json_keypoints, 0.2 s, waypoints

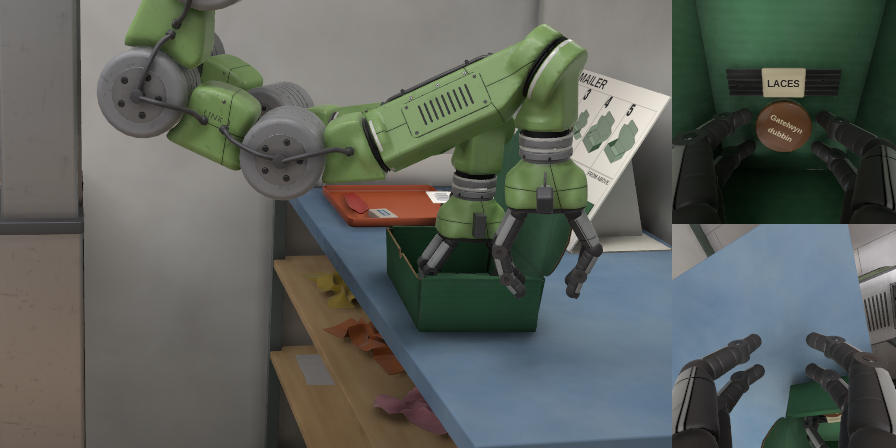R 465 -313 125, 11 0 -99, -92 38 -10, 45, tips 18 -30 147, 18 31 146, -18 31 146, -18 -30 147. L 452 -83 20, 0 0 -100, 100 -9 0, 64, tips 18 40 146, 18 -40 147, -18 -39 146, -18 39 146. Base. Camera -69 -1469 531, 22 94 -27, 97 -22 5
{"right": {"points": [451.6, -313.1, 244.5, 494.5, -324.9, 128.4, 434.9, -300.5, 122.0], "thumb": [18.4, -30.2, 146.6], "index": [18.4, 30.6, 146.5], "middle": [-18.4, 31.2, 146.3], "ring": [-18.4, -29.9, 146.7]}, "left": {"points": [452.0, -83.4, 140.3, 493.7, -87.1, 20.3, 410.3, -79.7, 20.4], "thumb": [18.3, 39.8, 146.0], "index": [18.4, -40.0, 146.7], "middle": [-18.4, -38.7, 146.0], "ring": [-18.4, 38.7, 146.2]}, "base": [0.0, 0.0, 0.000]}

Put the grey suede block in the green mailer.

{"right": {"points": [451.1, -312.7, 244.6, 494.7, -324.7, 128.7, 434.7, -300.1, 121.9], "thumb": [18.4, -30.8, 146.2], "index": [18.4, 30.2, 146.4], "middle": [-18.4, 31.2, 146.2], "ring": [-18.4, -29.4, 146.7]}, "left": {"points": [452.1, -83.4, 198.9, 493.3, -87.2, 78.9, 411.0, -79.9, 78.9], "thumb": [18.2, 39.4, 146.0], "index": [18.4, -39.4, 146.8], "middle": [-18.4, -39.5, 145.5], "ring": [-18.4, 38.6, 146.3]}, "base": [0.6, 0.2, 0.000]}
